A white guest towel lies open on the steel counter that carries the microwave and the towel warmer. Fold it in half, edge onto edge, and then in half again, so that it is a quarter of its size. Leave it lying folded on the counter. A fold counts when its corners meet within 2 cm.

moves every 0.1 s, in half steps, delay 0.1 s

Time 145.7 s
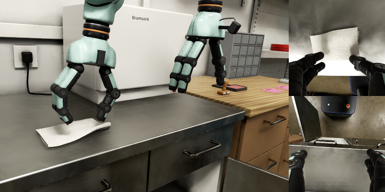C514 R542528411500600500422500437153t500408677i515590678m485590678e626444384 L470547386488599491580515559066t500545677i515457678m485457678e543456336

L505516497
L506512494
L506510491
L508506490
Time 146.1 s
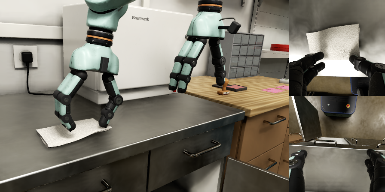C514 R542528411500600500422500437153t500408677i515590678m485590678e626444384 L471551385488599491579515559066t500545677i515457678m485457678e544455336

L508506490
L506504491
L506500491
L506492494
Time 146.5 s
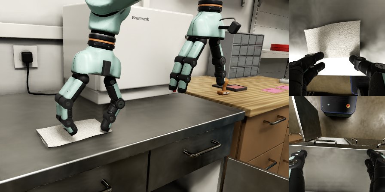C514 R542528411500600500422500437153t500408677i515590678m485590678e626444384 L473552383487599491580516559066t500545677i515457678m485457678e545454335

L502484499
L493474504
L483468510
L467474518506500494500
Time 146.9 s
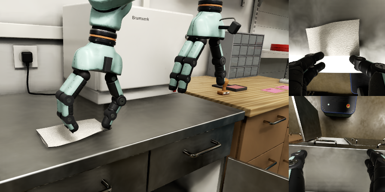C514 R542528411500600500422500437153t500408677i515590678m485590678e626444384 L473549383487599491580515559066t500545677i515457678m485457678e546453334

L454486524511500487500
L452498525513500483500
L460504522513500483500
L478504514
